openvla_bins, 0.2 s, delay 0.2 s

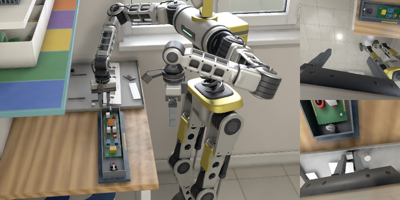R -210 18 2047, 1 86 51, -98 11 -17, 24. L 72 39 1428, 1 86 51, 4 -51 86, 110. Base. Camera 1075, -1 -86 -51

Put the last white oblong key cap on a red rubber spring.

128 128 128 128 128 128 0 128 128 128 128 128 128 255 128 128 128
